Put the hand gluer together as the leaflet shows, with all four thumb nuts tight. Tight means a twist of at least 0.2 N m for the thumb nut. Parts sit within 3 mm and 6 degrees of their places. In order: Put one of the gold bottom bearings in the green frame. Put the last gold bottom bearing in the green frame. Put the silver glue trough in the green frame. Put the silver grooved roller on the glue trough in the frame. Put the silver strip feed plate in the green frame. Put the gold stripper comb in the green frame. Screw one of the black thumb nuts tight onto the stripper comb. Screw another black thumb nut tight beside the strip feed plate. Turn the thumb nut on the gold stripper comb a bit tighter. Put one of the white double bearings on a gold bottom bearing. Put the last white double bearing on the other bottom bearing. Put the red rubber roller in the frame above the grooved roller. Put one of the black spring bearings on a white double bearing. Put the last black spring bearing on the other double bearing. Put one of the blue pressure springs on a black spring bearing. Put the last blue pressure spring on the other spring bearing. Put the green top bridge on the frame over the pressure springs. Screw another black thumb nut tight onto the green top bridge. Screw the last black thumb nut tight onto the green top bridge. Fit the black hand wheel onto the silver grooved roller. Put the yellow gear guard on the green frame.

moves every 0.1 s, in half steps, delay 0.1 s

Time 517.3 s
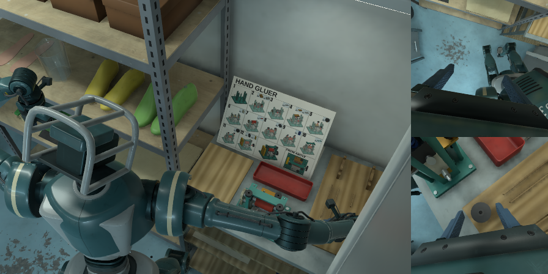C552 R594842413473588539578496563072e551751368 L373748454497600499587502450110e304727448

R500506500
R500510500502502499500
R498510501
R498510501
R498512501
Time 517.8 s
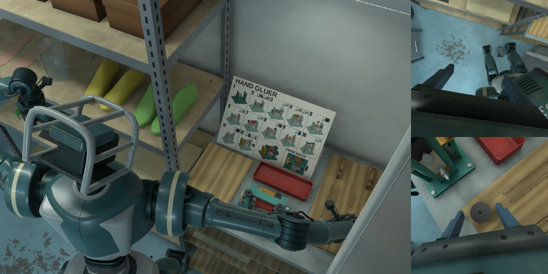C552 R594844413474588539578495562072e551752368 L373748454497600499587502450110e304727448

R501512502
R501512502
R501510502
R500510500
R500512500
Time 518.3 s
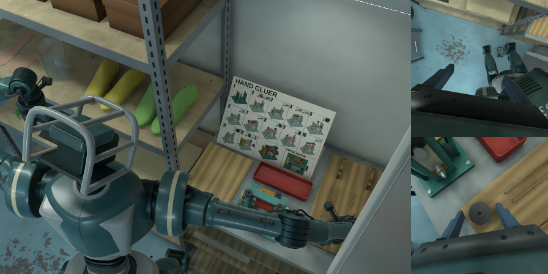C552 R594847414474588539578495562072e551753370 L373748454497600499587502450110e304727448

R500510500
R500508500
R499508498
R499510498
R499510498
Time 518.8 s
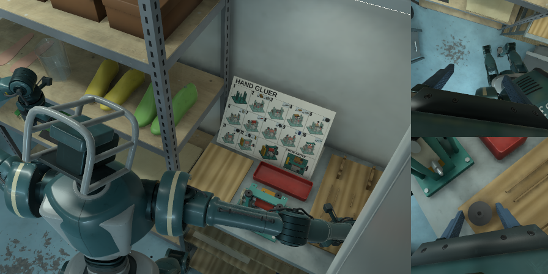C552 R594850413474588539578495562072e552754372 L373748454497600499587502450110e304727448

R500508500
R500504500
R500502500
hold
hold
R500500500502500499490
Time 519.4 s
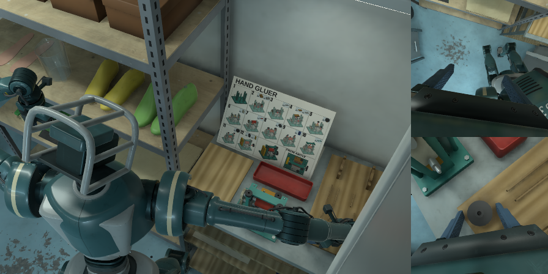C552 R594851413474588539578495562072e552755373 L373748454497600499587502450110e304727448

hold
R500498500
hold
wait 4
R500500500500500500460
R500500500500500500460
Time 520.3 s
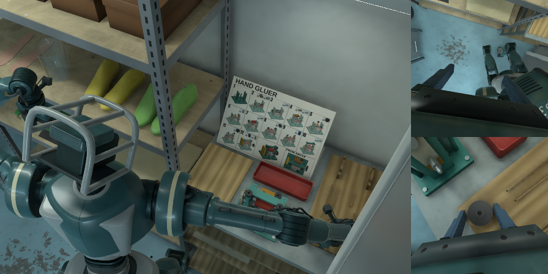C552 R594850413474588540578495562062e552755372 L373748454497600499587502450110e304727448

R500500500500500500460
R500500500500500500460
R500500500500500500490
R500500500500500500490
R500500500500500500490
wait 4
R500492500
R500482500497502500500e495494479
